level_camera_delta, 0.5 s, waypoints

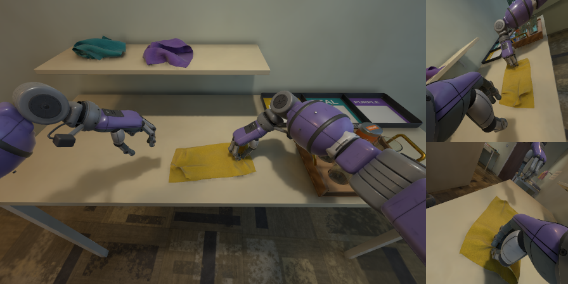R 103 481 400, -2 100 0, -99 -2 -10, 0, tips 17 44 121, 23 59 124, 6 58 123, -10 40 63. L -202 362 335, 8 100 6, -79 10 -61, 40, tips 15 -19 125, 24 -74 126, 6 -75 125, -10 -40 66. Base. Head 0 46. Camera 1294, 0 72 70, 100 0 0

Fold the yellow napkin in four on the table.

R501504500500500500500t502519491i499489496m499490496r500501494 L500500500500500500501t500500500i500500500m500499500r500500500 B500500500
